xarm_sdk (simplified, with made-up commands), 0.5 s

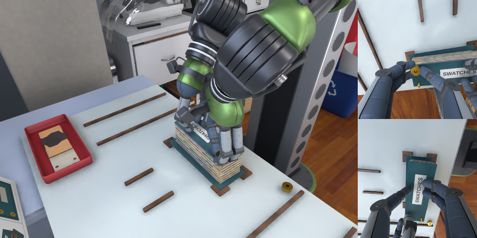R 462 117 98, 0 0 -100, -98 -18 0, 20, tips 0 -19 146, 12 18 147, -12 17 146. L 482 217 93, 2 4 -100, -26 -96 -4, 7, tips 0 11 144, 12 -13 146, -12 -12 146. Base. Camera 749 465 446, -46 -66 -60, -81 59 -3
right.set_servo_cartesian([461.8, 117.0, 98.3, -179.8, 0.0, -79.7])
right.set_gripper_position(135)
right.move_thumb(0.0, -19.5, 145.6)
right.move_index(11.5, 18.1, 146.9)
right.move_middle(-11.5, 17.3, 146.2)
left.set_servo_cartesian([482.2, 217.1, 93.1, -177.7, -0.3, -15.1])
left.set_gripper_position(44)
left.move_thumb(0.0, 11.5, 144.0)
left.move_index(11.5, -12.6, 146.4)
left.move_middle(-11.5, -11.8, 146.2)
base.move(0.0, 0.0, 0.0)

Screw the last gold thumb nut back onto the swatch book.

right.set_servo_cartesian([461.9, 117.0, 98.1, -179.8, 0.0, -79.7])
right.move_thumb(0.0, -18.8, 145.9)
right.move_index(11.5, 18.5, 146.2)
right.move_middle(-11.5, 17.4, 146.5)
left.set_servo_cartesian([481.9, 217.5, 89.9, -177.6, -0.3, -15.5])
left.set_gripper_position(0)
left.move_thumb(0.0, 2.7, 141.1)
left.move_index(11.5, -4.6, 144.4)
left.move_middle(-11.5, -4.9, 144.2)
base.move(0.0, -0.1, 0.0)
